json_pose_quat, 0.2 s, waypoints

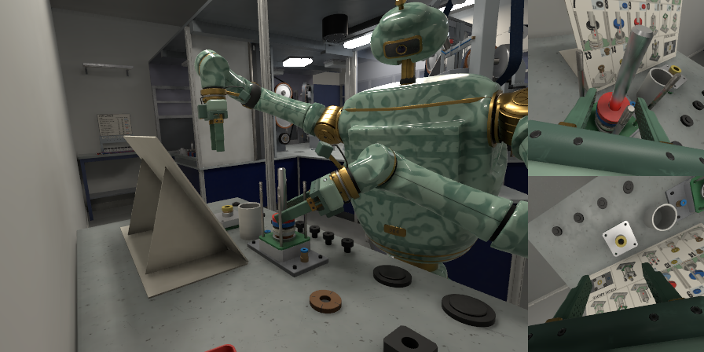R 478 -354 1073, 2 1 -100, 38 92 2, 74. L 499 -82 943, 54 -72 -44, -80 -61 0, 57. Base. Camera 893 317 1125, -64 -74 -18, -75 66 -5
{"right": {"position": [0.478, -0.354, 1.073], "rotation": [0.006, 0.194, 0.981, 0.007], "gripper": 0.074}, "left": {"position": [0.499, -0.082, 0.943], "rotation": [0.236, 0.759, -0.377, 0.475], "gripper": 0.057}, "base": [0.000, 0.000, 0.000]}

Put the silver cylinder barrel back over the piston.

{"right": {"rotation": [0.005, 0.194, 0.981, 0.007]}, "left": {"position": [0.494, -0.076, 0.943]}}
